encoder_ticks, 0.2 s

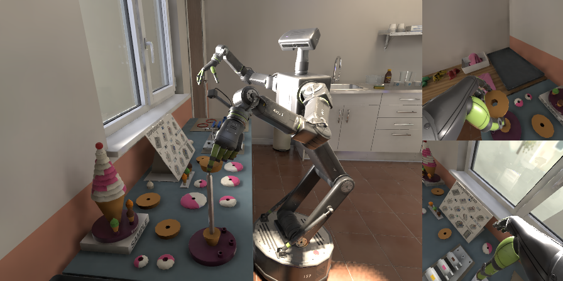R joints 93 69 -53 98 90 -91 27, 473 -344 442, -1 18 -98, 100 10 1, 96, tips 15 -12 123, 21 106 124, 4 106 125, -13 107 122, -28 104 102. L joints 58 60 -21 74 33 -86 71, 567 599 328, 41 -12 -91, -28 -96 0, 42, tips 15 -9 124, 15 -87 126, 6 -45 62, -10 -42 56, -22 -42 51. Torso joints 446. Base. Camera 634 1272 648, -9 -93 -35, -99 11 -4
3105,2831,1448,3164,3068,1010,2359,96,15,-12,123,21,106,124,4,106,125,-13,107,122,-28,104,102,2708,2727,1808,2892,2422,1067,2860,42,15,-9,124,15,-87,126,6,-45,62,-10,-42,56,-22,-42,51,446,0,0,2048

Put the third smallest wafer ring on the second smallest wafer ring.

3106,2832,1448,3166,3069,1010,2360,96,15,-12,123,21,106,124,4,106,125,-13,107,122,-28,104,102,2702,2717,1804,2892,2413,1073,2870,27,16,-23,123,16,-73,125,6,-45,62,-11,-43,56,-22,-42,51,446,0,0,2048
